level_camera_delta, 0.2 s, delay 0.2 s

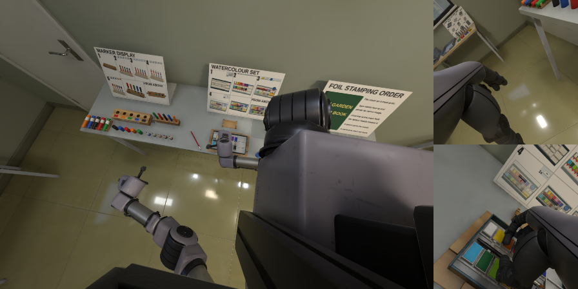R 24 855 307, -5 100 -1, 10 1 100, 7, tips 15 31 109, 22 62 109, 5 44 74, -11 40 66, -27 38 59. L -449 828 59, 0 100 0, 98 0 -19, 96, tips 15 12 123, 26 -105 124, 5 -106 125, -16 -106 122, -40 -102 103. Base. Camera 888, 0 95 31, 100 0 0

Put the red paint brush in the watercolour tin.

R455500504500438499501t500499500i500501500m500500500r500500500l500500499 L500500500 B500500500
